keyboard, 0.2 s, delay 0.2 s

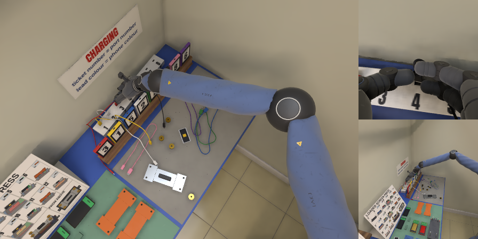R -265 995 519, -58 78 25, 49 9 87, 4, tips 0 -17 159, 15 4 159, -15 14 160. Base. Camera 1880, 1 94 35, 100 -1 0

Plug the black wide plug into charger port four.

> r4 w1 k2 q2 j1 x4 thumb 0 1 -1
